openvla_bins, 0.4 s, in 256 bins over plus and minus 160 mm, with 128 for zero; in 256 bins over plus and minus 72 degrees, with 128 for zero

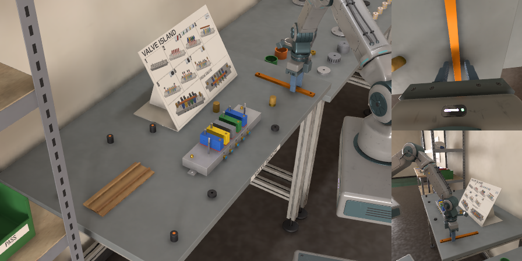R 377 -169 2053, 0 79 61, 60 -50 63, 38. Base. Camera 1148, 0 -79 -62

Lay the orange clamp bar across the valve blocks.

128 128 128 128 128 128 1 128 128 128
